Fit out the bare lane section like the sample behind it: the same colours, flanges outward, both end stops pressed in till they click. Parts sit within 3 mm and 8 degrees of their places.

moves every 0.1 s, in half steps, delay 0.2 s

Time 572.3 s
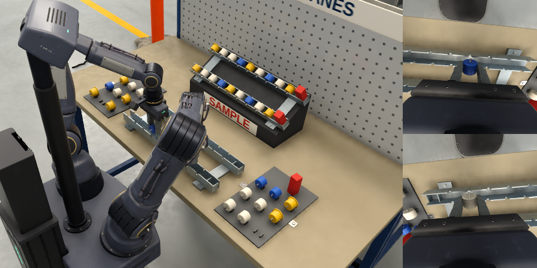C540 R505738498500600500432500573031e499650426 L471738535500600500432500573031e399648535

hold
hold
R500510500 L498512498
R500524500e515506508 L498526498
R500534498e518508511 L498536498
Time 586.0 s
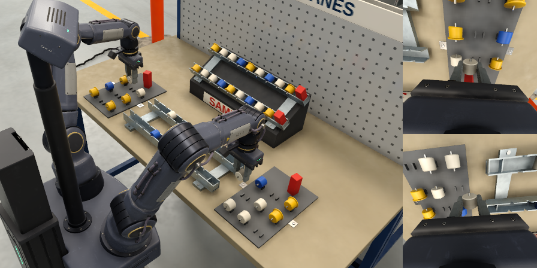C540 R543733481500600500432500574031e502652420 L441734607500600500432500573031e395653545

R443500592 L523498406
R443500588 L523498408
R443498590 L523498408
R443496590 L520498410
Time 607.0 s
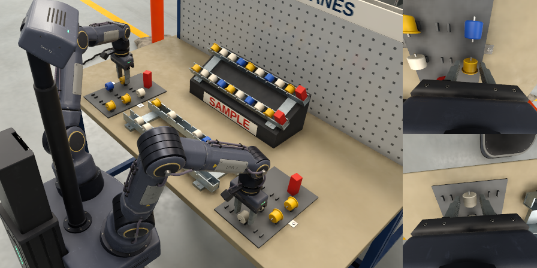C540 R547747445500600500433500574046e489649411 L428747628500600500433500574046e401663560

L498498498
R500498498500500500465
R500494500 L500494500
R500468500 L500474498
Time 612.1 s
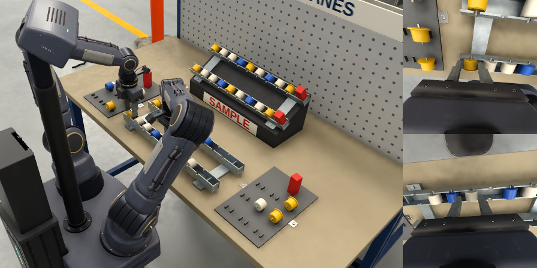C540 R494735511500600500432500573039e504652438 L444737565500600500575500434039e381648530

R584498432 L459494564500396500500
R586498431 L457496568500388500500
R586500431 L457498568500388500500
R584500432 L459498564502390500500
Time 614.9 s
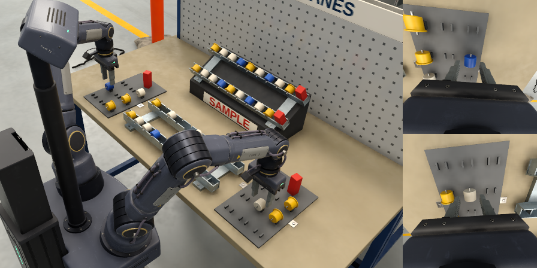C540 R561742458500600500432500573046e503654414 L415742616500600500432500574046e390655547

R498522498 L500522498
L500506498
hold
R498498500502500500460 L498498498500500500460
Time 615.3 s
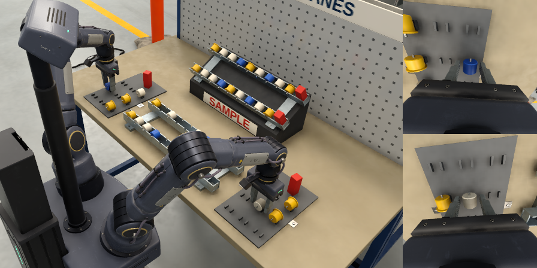C540 R561748458500600500432500574046e505655415 L415748616500600500433500574046e391655549

R500498500502500500460 L498498500500500500460
R500498498500500500460 L498498500500500500460
R498500498500500500460
R498500500500500500468
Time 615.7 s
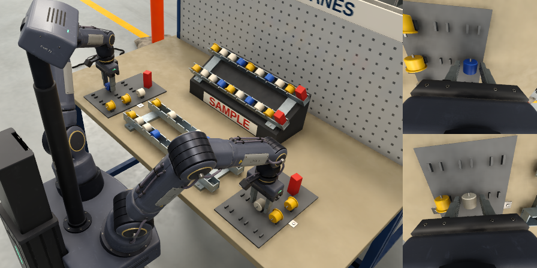C540 R561748458500600500433500574037e505655415 L414748616500600500433500574046e391655549

L500500498500500500467
R498496500 L500494498
R498476500 L500466498
R498454502 L505434495
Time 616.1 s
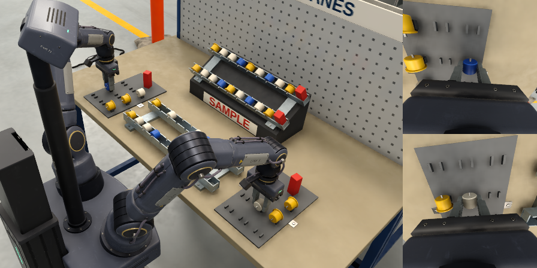C540 R561748458500600500433500574031e505655415 L414747616500600500433500574031e391655549

R490438513 L528426474
R479436527 L556440452
R470450548 L581464438
R461472565 L590482431
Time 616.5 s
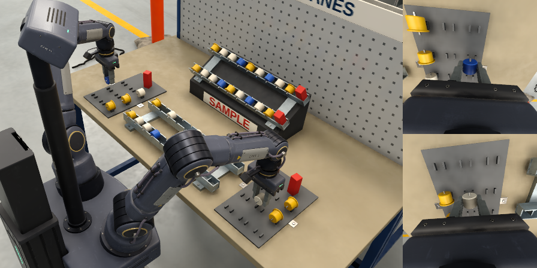C540 R559737461500600500433500574031e501653414 L420735611500600500433500574031e389652543

R458488572 L593494428
R456496574 L591498427
R454498574 L590498429
R453498576 L592498430500498498500
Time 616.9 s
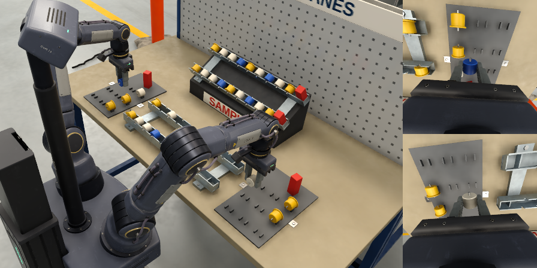C540 R551733475500600500433500574031e503653418 L439733596499600500433499574031e391650540

R454498574 L593498428
R456500574 L592498430
R453500576 L595500428
R453498576 L592500430
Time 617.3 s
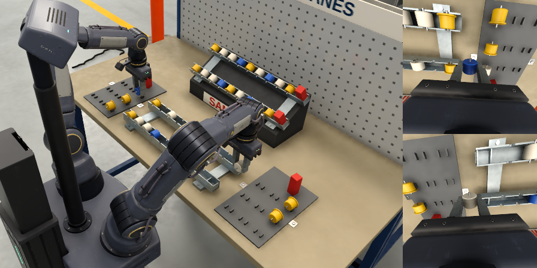C540 R542733491500600500433500574031e507654424 L458732582500600501432500573031e396650540

R454498574 L588500429
R455500576 L590500429e555510511
R456504574500498500500 L590502429
R456510570e519518556 L588506431
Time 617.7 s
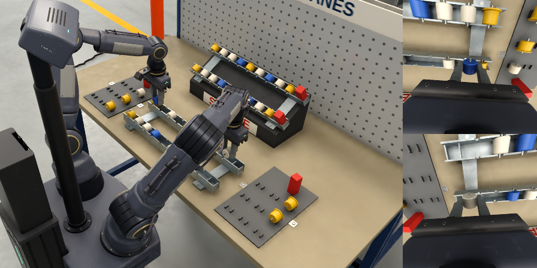C540 R533733507500600500433500574031e510656434 L477733567500600501432499573031e407651541

R468518550 L570518444
R484524526 L546528465
R492516511 L521520483
L507506493
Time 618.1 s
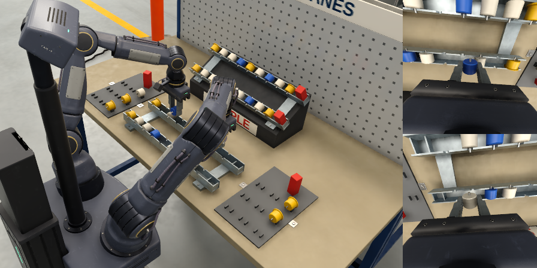C540 R527736518500600499432500573031e514659443 L491736557500600500432499573031e418654542

hold
hold
hold
hold
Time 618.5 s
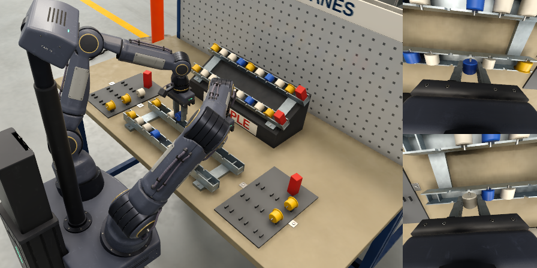C540 R527738519500600500432500573031e514659444 L493737555500600500432500573031e419654542

hold
L496500499
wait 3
R500512498 L500510500
R500526498 L500524500
R501536496 L500534500
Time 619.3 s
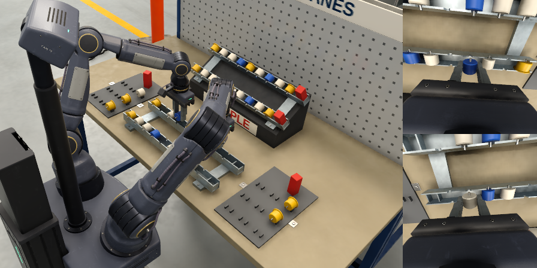C540 R527738519500600500432500573031e514659444 L493738555500600500432500573031e420654542

R498534498500500500514 L498532498500500500514
R498520498500500500508 L498520498500500500508
hold
hold
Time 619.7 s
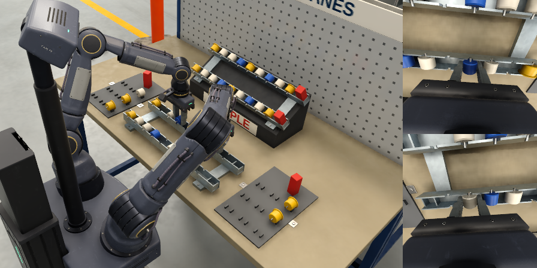C540 R527745518500600499432500573041e515661445 L493745555500600500432500573034e422655543

hold
hold
R498494500 L500494500
R500466500 L500470498
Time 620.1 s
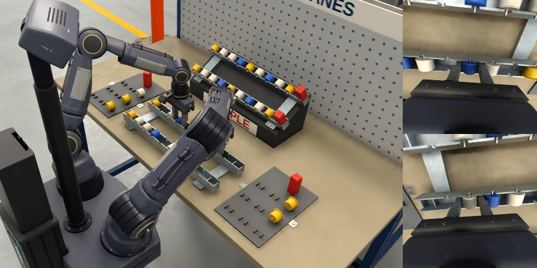C540 R527745518500600500432500573039e515661445 L493745555500600500432500573039e422655543

R505440493502500498507 L494448499
R529444468 L464448508
R556466440500500500500 L432466521500500500507
R573488427 L410484528
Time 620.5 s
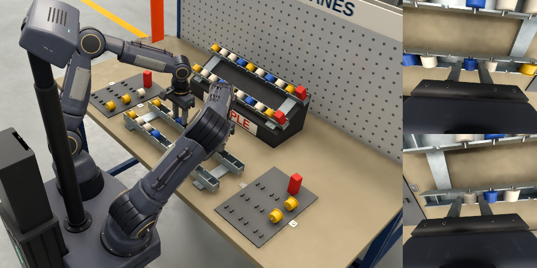C540 R528737517500600501432500573039e513658441 L492738555500600500432500573039e417653542

R577494423 L402492531
R575498423 L400496531
R573498425 L404498531
R577500421e506506462 L402500533
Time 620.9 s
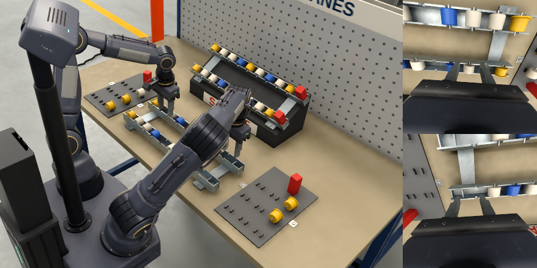C540 R543735503500600500432500573046e512657432 L474735562500600500432500573046e401650539

R577500421 L400500533
R577500421 L402498531
R575500423 L404498531
R575502423 L406500532
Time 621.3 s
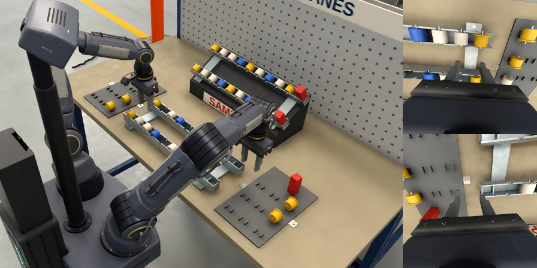C540 R559735487500600500432500573046e513658424 L454735569500600500432500573046e387649534

R575500421 L402500531
R578502419 L400502531
R573508425 L406508528
R558522438 L427520523
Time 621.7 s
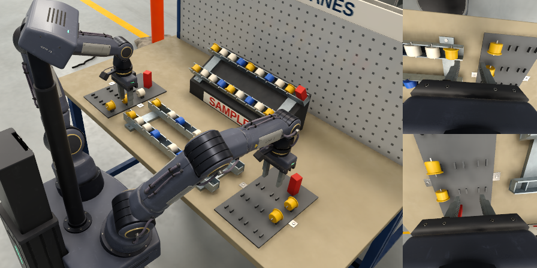C540 R574735470500600500432500573046e516660421 L435735575501600500432500573046e378648527

R537530459 L453530515
R515520482 L479522507
hold
hold
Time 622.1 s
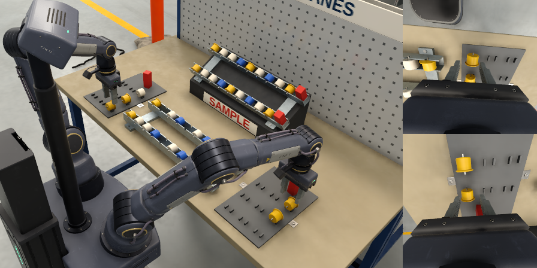C540 R585740459500600500432500573046e520664420 L422740580500600500432500573046e377648525

hold
hold
hold
R498514500 L498514500
R498530500 L498530500
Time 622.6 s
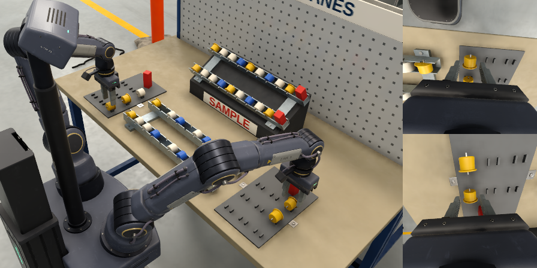C540 R585740459500600500432500573046e520664420 L422740580500600500432500573046e377648525

R498538498500502500500 L500538500
R498534498500502500460 L500536500500500500460
R498520500500500500460 L498522500500500500460
R498508500500500500460 L498508500500500500460
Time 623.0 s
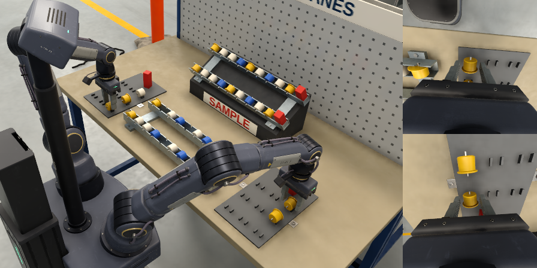C540 R585747459500600500433500574046e521665420 L422747580500600500432500573046e379648528

R498498500500500498460 L498500500500500500460
R498498500 L498498500500500500490
L498498500500500500490
R498494500 L498494500502500498490
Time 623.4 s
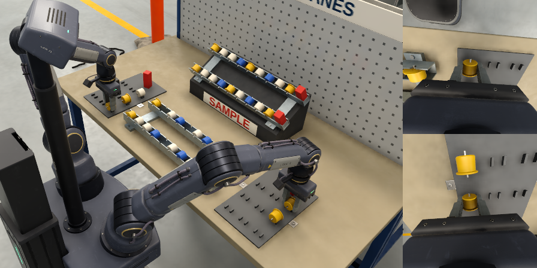C540 R585748459500600500433501574031e521665420 L422748580500600500432500573031e380648528

R498472500 L498472500
R494446501500496500500e489492492 L501448496500504500500
R479430507500476500500 L515432484500524500500
R459430514500450500500 L534432467500552500500
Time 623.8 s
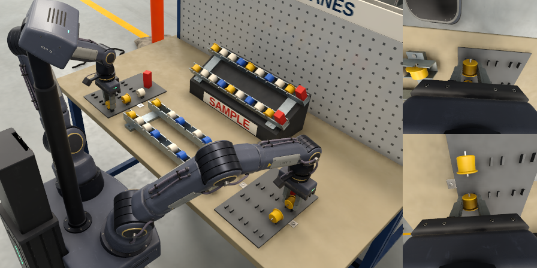C540 R584741459500600500431501572031e520664419 L422741580500600500434500575031e377648526

R435448526500422502500 L550450451500578500500
R422470532500404502500 L562472441498596502500
R413488537500392500500 L572488432498608502500
R413496535500394500500 L572496432500606500500
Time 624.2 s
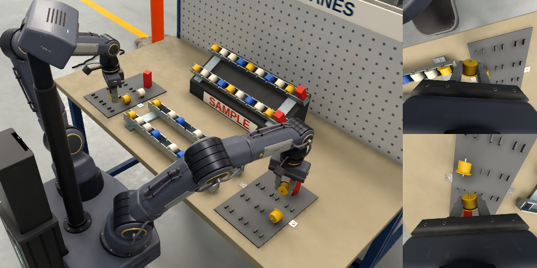C540 R573732464500600500405500531031e513659417 L431732571500600500478500597031e375648523

R409498534500394500500 L570498432500606498500
R407498536500394502500 L569498434498604498500
R407498536500394502500 L569500434498604500500
R409498536502394502500 L571502434500606500500
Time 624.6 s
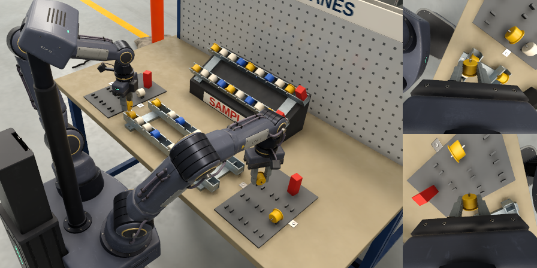C540 R553732473500600499415500448031e505655414 L448732556500600500559500581031e378648527

R411498534502392500500 L572500432500608498500
R409498534500392500500 L572498432500608498500
R409498536500394500500e494498497 L569500434500606500500
R409500536500394500500 L572502432500606500500
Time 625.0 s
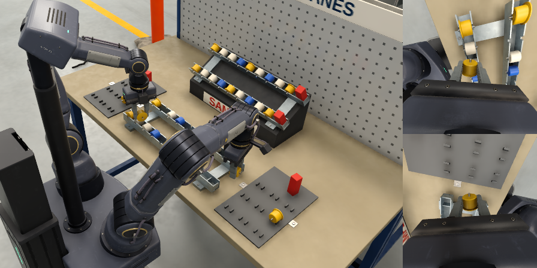C540 R537732480500600500466500406031e500652414 L461732543500600500597500526031e388648532

R409504534500390502500 L572504430498608500500
R414508531500394502500 L567506436498604498500
R438518522502412502500 L550518455498588498500
R461526514502430500500 L531526471500570498500
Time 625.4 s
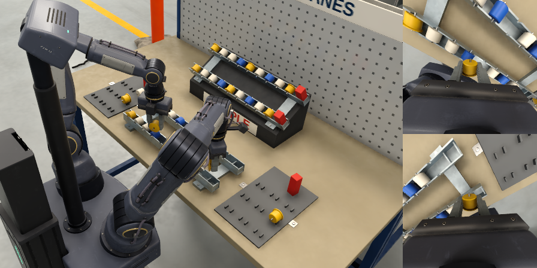C540 R519733487500600499540499409031e501653414 L475733530500600500588500453031e402649536

R483520507500460500500 L514520486500540500500
R491506503500484500500
hold
hold
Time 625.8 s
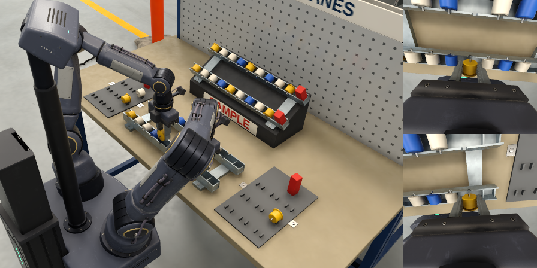C540 R514737489500600500568500427031e504654416 L480737526500600500568500427031e408650538

hold
hold
R500516500 L498514500
R502530500 L498530500
R500540498 L498540500
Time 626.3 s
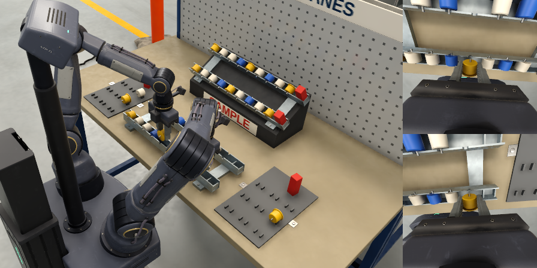C540 R514737489500600500568500427031e504654416 L480737526500600500568500427031e408650539

R498538500500500500515 L496538497500500498514
R498526500500500500508 L498526500500500498508
R498510500
hold
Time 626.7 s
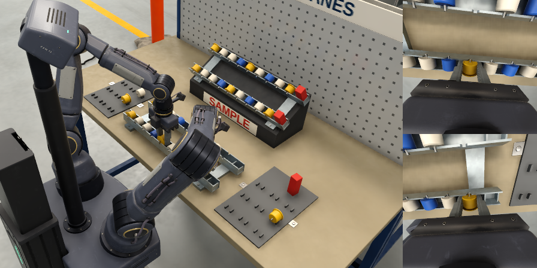C540 R514745489500600500568500427031e508656418 L480745526500600500568500427031e411651540

hold
hold
R498494500 L498494498
R498474500 L498472498
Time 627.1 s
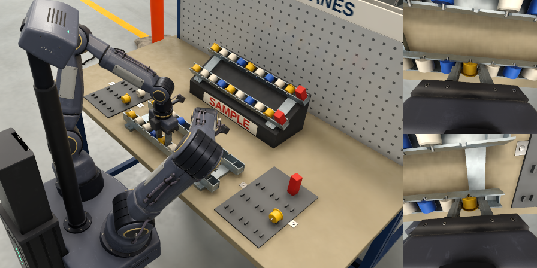C540 R514745489500600500568500427039e508656418 L480745526500600500568500427039e411651540

R501456496500504500500 L495450503500496500500
R517450482500520500500 L480446525500478500500
R537458470500540500507 L462462551500454500507
R555474458500568500500 L450480569500426500500
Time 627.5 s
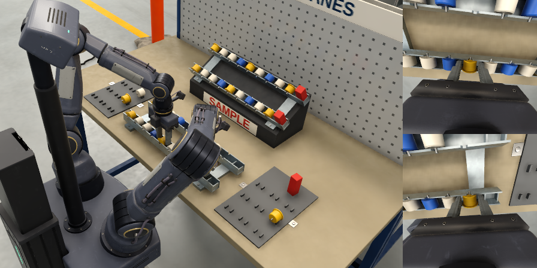C540 R516738488500600500564500423039e503654415 L478737528500600500573500431039e406650538

R566486452500594500500 L445492578500404500500
R569496446500606500500 L443498578500394500500
R569498446500610500500 L443500578500392500500
R569500446498608498500 L443500576500394500500
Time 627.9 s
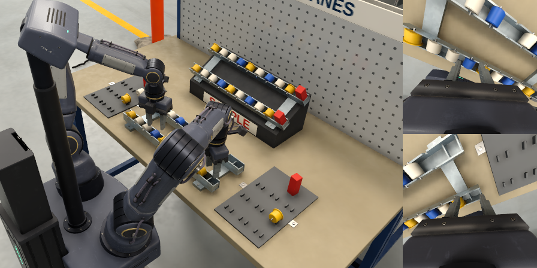C540 R528735478499600501509501400046e496651412 L468735543501600500599499487046e395649536

R571500447498608498500 L445500578500392502500
R569500446498610500500 L445500578500390502500
R569500448500610500500 L447500581500392500500
R569500446500610500500 L445498580500392500500
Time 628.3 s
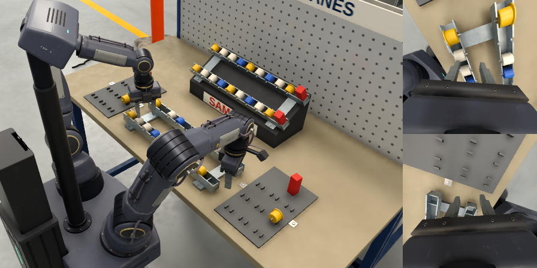C540 R543735468500600500437500423046e495651411 L457735559500600500580500560046e389648534

R567500448500608500500 L445498578502392500500
R569500448498610500500e525512496 L445498578502390500500
R569502448498610500500e529514495 L445500578500392500500
R567504450500608498500 L445504578500394500500
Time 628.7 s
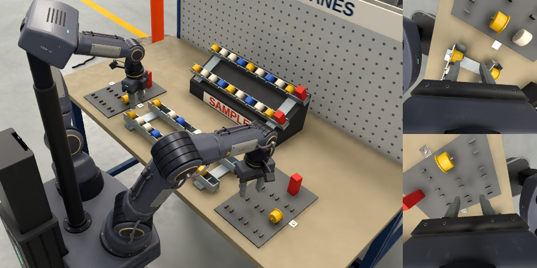C540 R557735457499600500400499491046e499653411 L446735576500600500515500599046e386649533

R565510450500608498500 L448510575500396500500
R546520465500592500500 L459520556500410500500
R526526478500572500500 L474528534500428500500
R509518491498540500500 L488520514502460502500
